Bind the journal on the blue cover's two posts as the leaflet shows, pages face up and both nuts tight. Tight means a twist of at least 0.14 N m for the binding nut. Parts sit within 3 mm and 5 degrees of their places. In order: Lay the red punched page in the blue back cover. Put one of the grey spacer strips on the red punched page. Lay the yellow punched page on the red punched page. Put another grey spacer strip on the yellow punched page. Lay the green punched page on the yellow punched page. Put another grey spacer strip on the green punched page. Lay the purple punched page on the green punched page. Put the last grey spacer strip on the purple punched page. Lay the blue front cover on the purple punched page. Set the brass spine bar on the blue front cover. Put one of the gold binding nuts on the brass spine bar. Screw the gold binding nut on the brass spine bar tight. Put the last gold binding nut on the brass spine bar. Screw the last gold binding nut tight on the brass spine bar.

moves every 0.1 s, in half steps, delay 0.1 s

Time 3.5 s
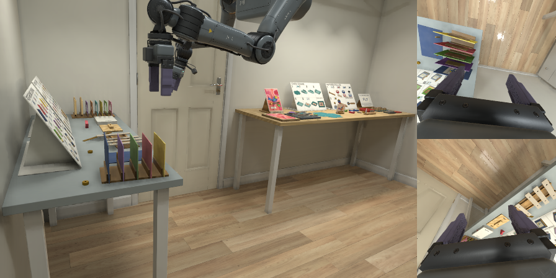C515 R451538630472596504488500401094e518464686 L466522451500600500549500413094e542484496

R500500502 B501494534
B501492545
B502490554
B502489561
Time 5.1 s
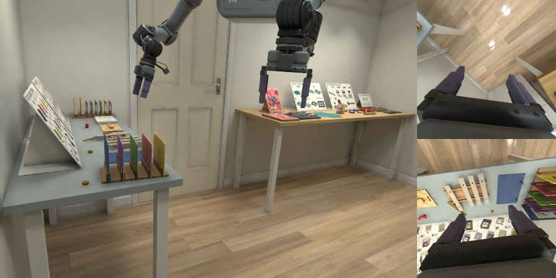C515 R424539554477596485556500417094e438464639 L553522428500600500594500466094e581484512

B500498512
hold
hold
hold
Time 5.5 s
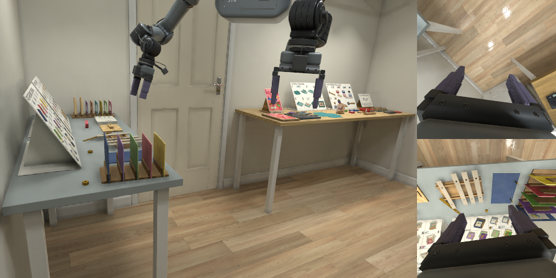C515 R424538550477596484559500419094e436464637 L557522428500600500595500470094e582484513

hold
hold
R500504500 L500504500
R500518500e500518500 L500518500e500518500
R500534500e500536500 L500534500e500536500
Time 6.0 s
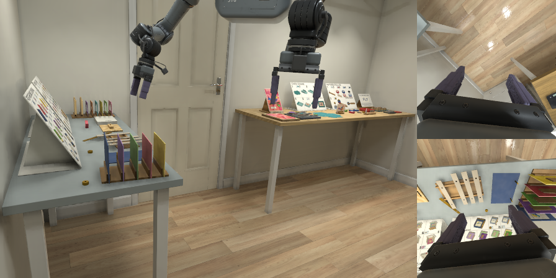C515 R424539550477596484559500419094e436466637 L557523428500600500595500470094e582485513

R500546502e500544500 L500546502e500544500
R500552500e504542501 L500552500e502544502
R500550500e504542501 L500550500e502542502
R502542500e502540500 L500542500e500540500
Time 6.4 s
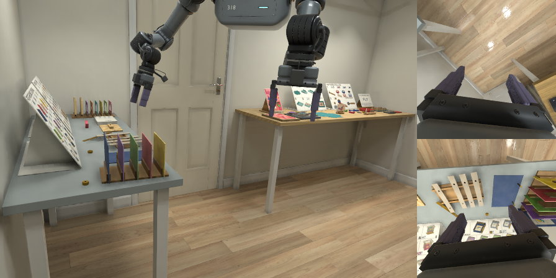C515 R424550550477596484559500419094e437475637 L557534429500600500595500470094e582495513

R500536500e498538500 L500536500e500540500
R500538500e500540500 L500538500e500540500
R500534500e498540498 L500536500e498540500
R500522500e496534497 L500522500e496534499
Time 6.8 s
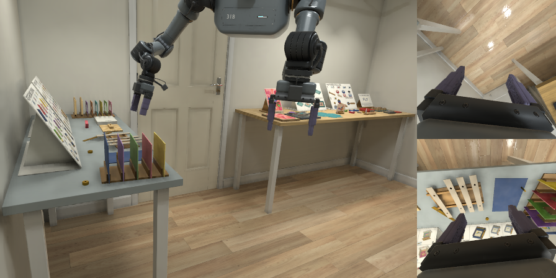C515 R424559550477596484559500419094e436484637 L557542429500600500595500469094e582504513

hold
hold
hold
hold
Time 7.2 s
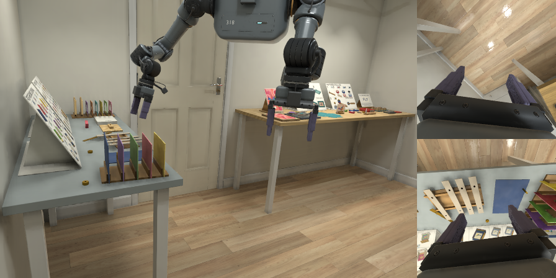C515 R424560550477596484559500419094e436486637 L557544428500600500595500469094e582506513

hold
R501500496496496501460
R503502492492492501460
R504504487488484503460
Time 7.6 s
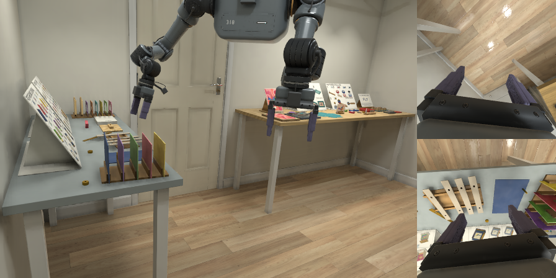C515 R425560549477596481561499420094e437485639 L557544428500600500595500470094e582506513

R505504479482478504500
R505504473478474505500
R502502471476472505460
R504502469475472507465
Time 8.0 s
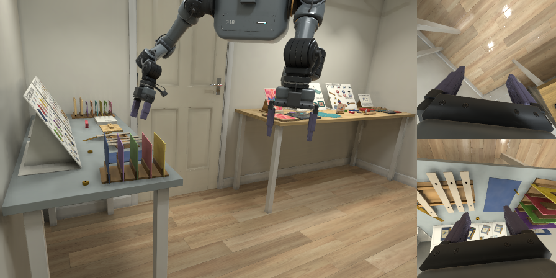C515 R425561545479592466573491432060e439480646 L557544429500600500595500470094e582506513

R506504469475472507500
R506504471474472505500
R506504469474472505500
R508504469477472507500
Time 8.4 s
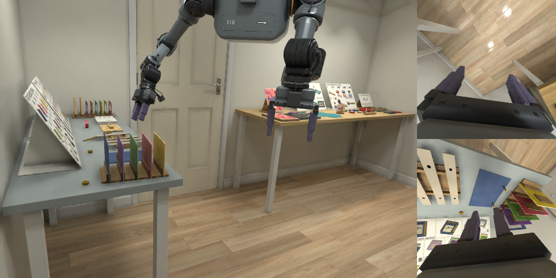C515 R426562538484582446586484452032e441479648 L557544429500600500595500470094e582506513

R510504468477472507500e495500495
R510504468476472505500
R508504469476472505500
R510504470476472505500
